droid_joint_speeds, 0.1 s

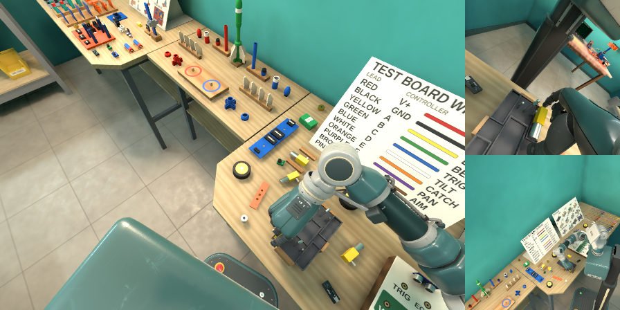R joints 46 36 -65 123 95 -99 -77, 270 -36 825, 1 -2 -100, -93 36 -1, 50, tips 14 2 124, 15 91 125, 6 44 68, -10 41 60, -22 41 55. Torso joints 647. Base. Head 28 58. Camera 113 30 1354, 46 25 -85, 48 -88 0

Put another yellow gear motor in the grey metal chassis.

[0.00, 0.00, 0.00, 0.00, 0.00, 0.00, 0.00, 0.47, 0.000, 0.000, 0.000, 0.000, 0.000, 0.000, 0.000, 0.000, 0.010, 0.001, 0.005, 0.018, 0.000, 0.000, 0.000, 0.000, 0.000, 0.000, 0.00, 0.00, 0.00]
